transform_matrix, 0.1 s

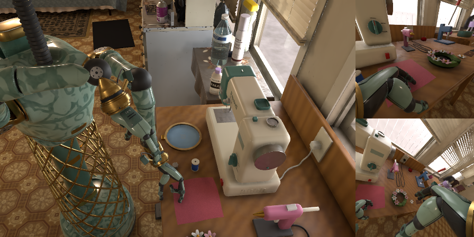R 455 -12 314, 0 0 -100, 100 0 0, 81, tips 13 -10 103, 18 89 104, 3 90 105. L 484 58 14, 34 -61 -72, -82 -56 9, 30, tips 13 -11 105, 12 -70 105, 5 -37 63. Camera 767 -274 808, -44 56 -70, 77 64 2
right matrix: 0.000 1.000 -0.003 0.455 1.000 0.000 -0.002 -0.012 -0.002 -0.003 -1.000 0.314; gripper: 0.081; thumb: 0.013 -0.010 0.103; index: 0.018 0.089 0.104; middle: 0.003 0.090 0.105
left matrix: 0.459 -0.821 0.339 0.484 -0.558 -0.563 -0.610 0.058 0.692 0.091 -0.716 0.014; gripper: 0.030; thumb: 0.013 -0.011 0.105; index: 0.012 -0.070 0.105; middle: 0.005 -0.037 0.063

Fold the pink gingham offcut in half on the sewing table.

right matrix: 0.001 1.000 -0.001 0.455 1.000 -0.001 -0.001 -0.012 -0.001 -0.001 -1.000 0.314
left matrix: 0.455 -0.822 0.344 0.470 -0.561 -0.564 -0.606 0.043 0.692 0.083 -0.717 0.012; gripper: 0.029; thumb: 0.012 -0.011 0.105; index: 0.011 -0.068 0.105
